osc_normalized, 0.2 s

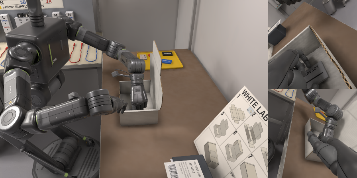R 447 -340 120, -10 15 -98, 11 98 14, 0, tips 65 95 80, 23 80 105, 5 84 111, -13 78 106, -32 69 91. L 515 -159 6, 0 -1 -100, -26 97 -1, 26, tips 16 -19 107, 17 -74 108, 7 -45 63, -10 -43 56, -22 -42 51. Base. Camera 684 -1005 720, -17 81 -56, 98 19 -1

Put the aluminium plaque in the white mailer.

[0.000, 0.000, 0.000, 0.000, 0.000, 0.000, 1.00, 0.000, 0.000, 0.000, 0.000, 0.000, 0.000, 0.000, 0.000, 0.000, 0.000, 0.000, 0.000, 0.000, 0.000, 0.000, 0.003, -0.003, 0.034, 0.000, 0.000, 0.000, 0.39, 0.000, 0.014, 0.003, -0.001, -0.013, 0.000, 0.000, 0.000, 0.000, 0.000, 0.000, 0.000, 0.000, 0.000, 0.000, 0.000, 0.000, 0.000]
